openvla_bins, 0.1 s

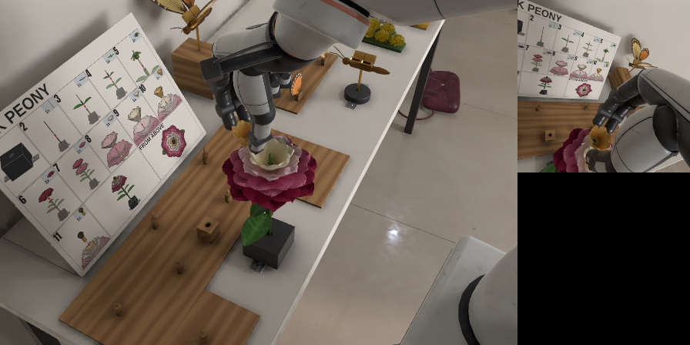R -18 -63 728, -1 68 73, -45 -66 61, 36, tips 21 37 177, 34 94 178, 9 95 178, -14 58 92, -30 55 83. Camera 1540, 0 -68 -73

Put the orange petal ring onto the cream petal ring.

135 129 133 128 128 128 66 128 128 128 128 128 128 128 128 128 128 128 128 128 128 128
